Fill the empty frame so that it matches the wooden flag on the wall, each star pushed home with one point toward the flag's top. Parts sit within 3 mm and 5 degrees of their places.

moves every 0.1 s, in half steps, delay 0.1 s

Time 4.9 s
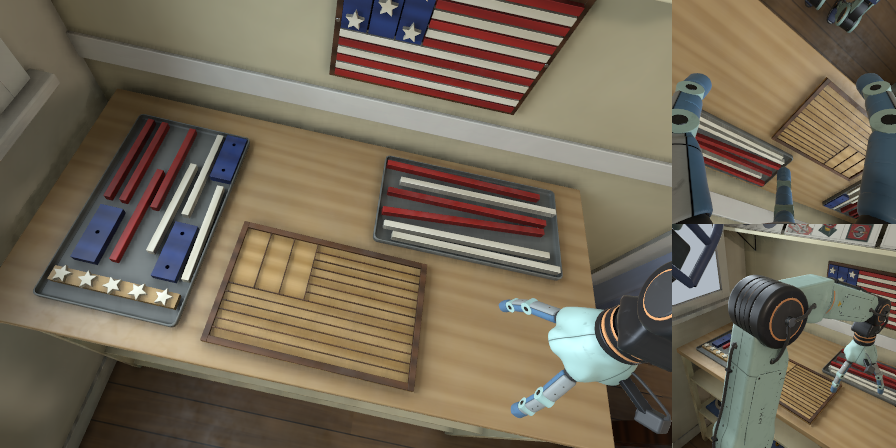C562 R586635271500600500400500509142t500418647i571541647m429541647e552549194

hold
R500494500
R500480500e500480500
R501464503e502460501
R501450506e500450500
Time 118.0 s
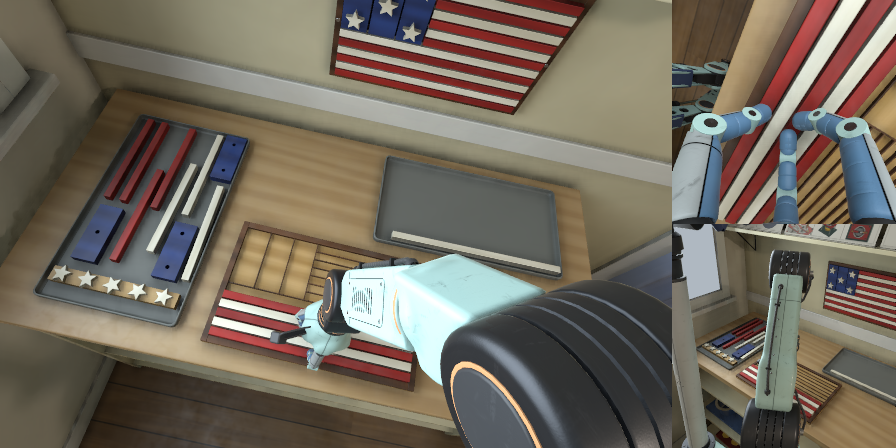C562 R508690286484599494520509598025t500475646i516512645m487511644e534551253

Ri505500502m491501503
R500500500499500502500m490501503
Rm489501503
R503500499m489502503
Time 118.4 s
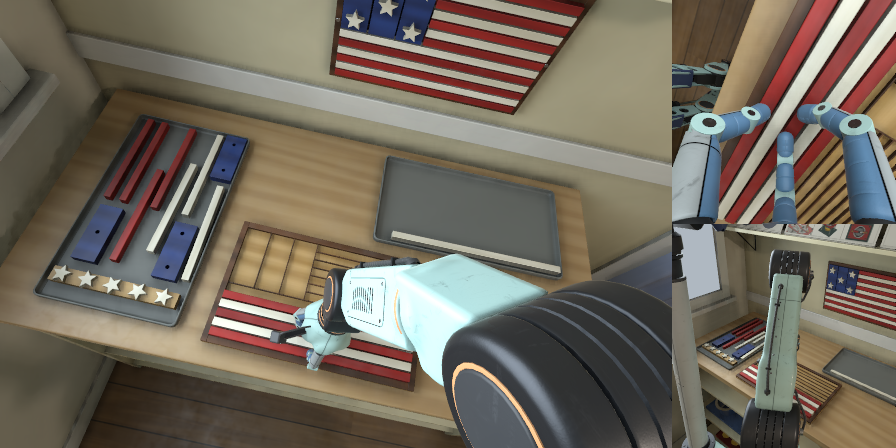C562 R508690286483598494520509598029t500476646i520512646m483511645e535551253

R503498499500500500500m490502503
R500500500m491503503
Rm493503503
hold
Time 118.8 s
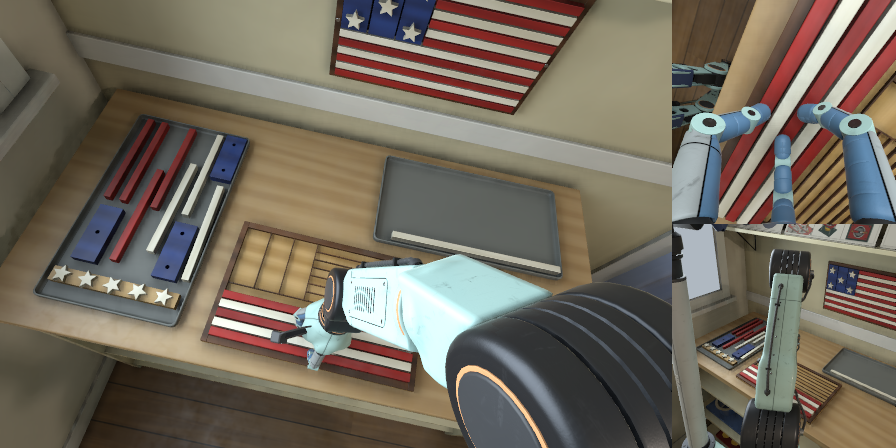C562 R508689286484598494520509598032t500476647i520512646m478511646e535551253

hold
R500492500m494504503
R503480502
R521472512m499502501
R539472524m505499498
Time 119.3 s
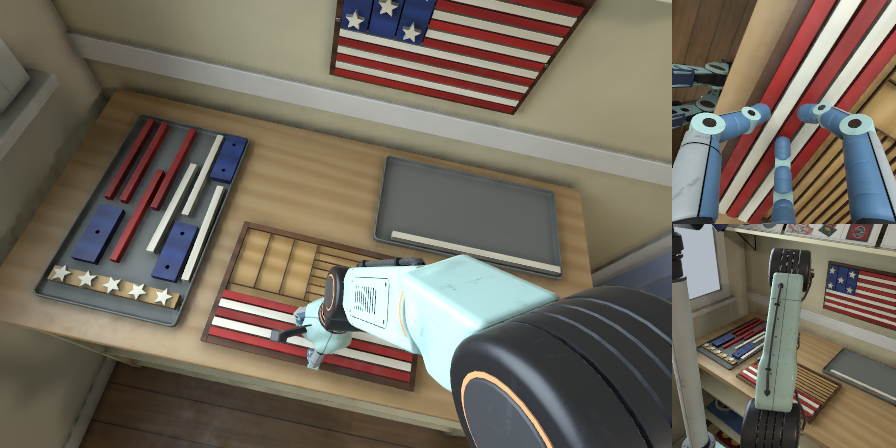C562 R508687286484598494520509598036t500476647i520512646m473514649e535549252

R559486537501500498500m506498498
R574500547501500496500
R579506551502500494500
R579506548502500494500
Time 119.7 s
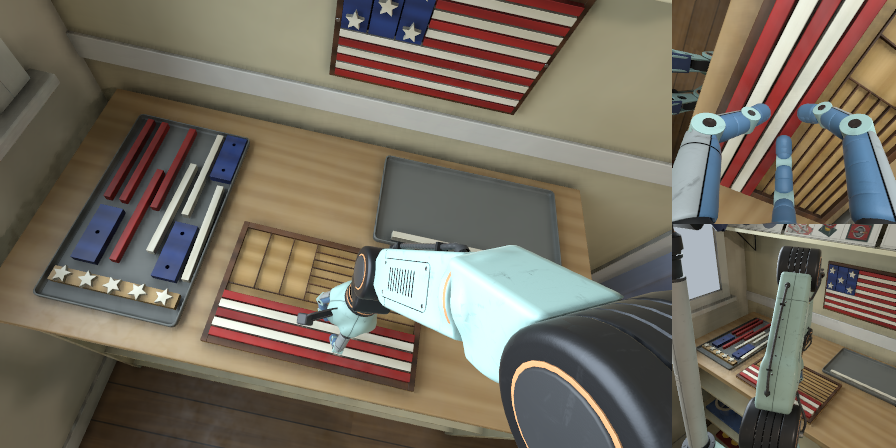C562 R520684294484599495520508598033t500476647i520512646m478513647e543548253

R577502547502498494500
R578502550502500494500
R579504548502500494500
R579504548503500495500
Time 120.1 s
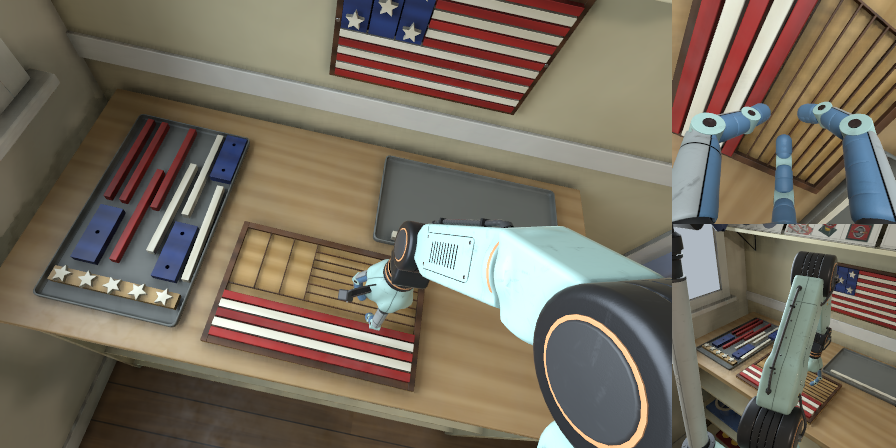C562 R540685306489599496520507598032t500476647i520512646m479512647e553553258

R579504548503500495500
R581504547503500492500
R581506547503500492500
R581504547502498494500
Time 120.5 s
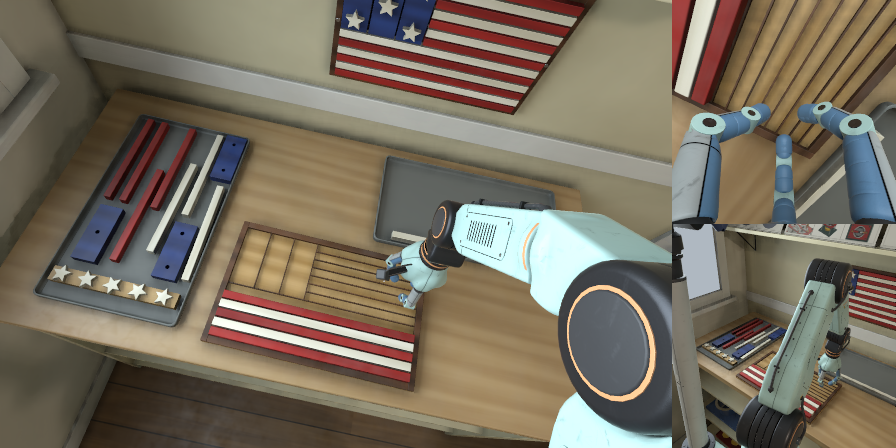C562 R558686316493600497520504598032t500476647i520512646m479512647e561557263

R580502549502498494500
R580502549503500495500
R581504547503500495500
R583506546502500494500
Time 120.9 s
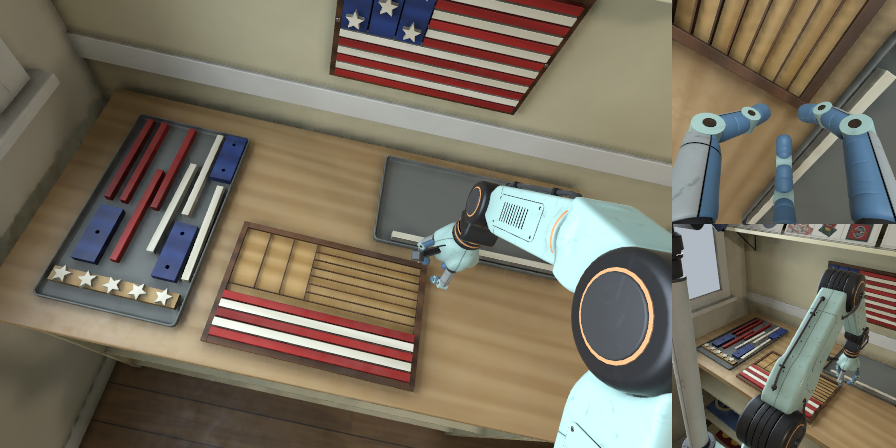C562 R576686327496600498519502598032t500476647i520512646m479512647e569564267

R584506547502500494500
R579506548503500495500
R572512543
R560518536502500497500
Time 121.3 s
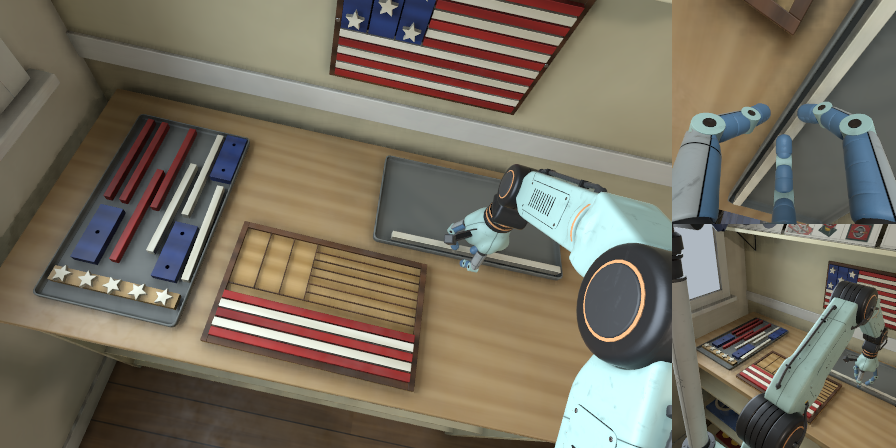C562 R592687336499600499519501598032t500476647i520512646m479512647e575571270

R538516523
R518510509
R506504502
hold
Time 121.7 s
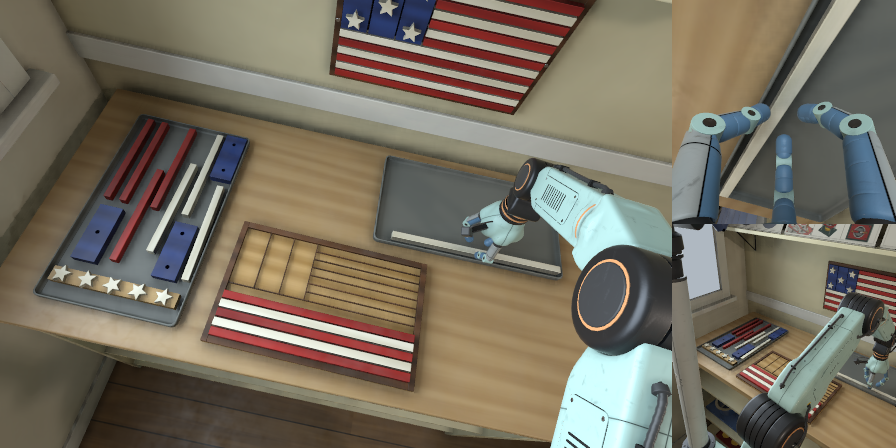C562 R601690341500600500519500598032t500476647i520512646m479512647e580579273

hold
R499510497
R499518494
R499518494
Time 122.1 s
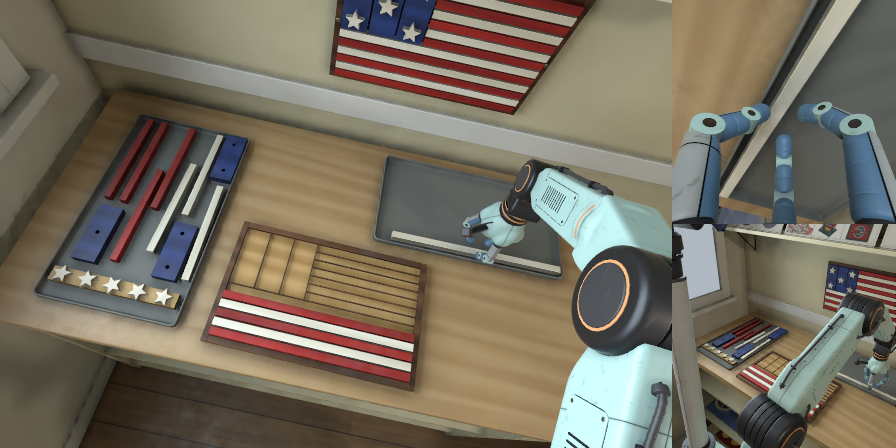C562 R601692341500600500519500598032t500476647i520512646m479512647e580579273

R499512497
R501512503
R500514507
R502514508t500498501
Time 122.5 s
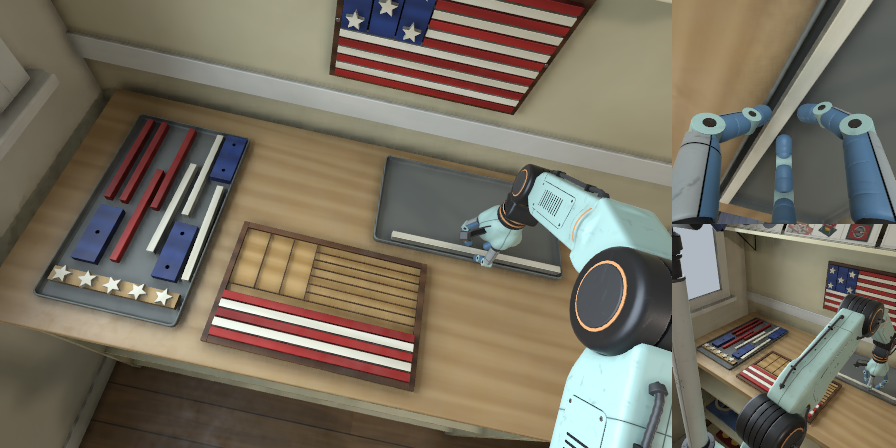C562 R601693340500600500519500598031t500477646i520512646m479512647e580580274

R502516511t500499502
R502518511t500499502
R502520508
Rt500502501
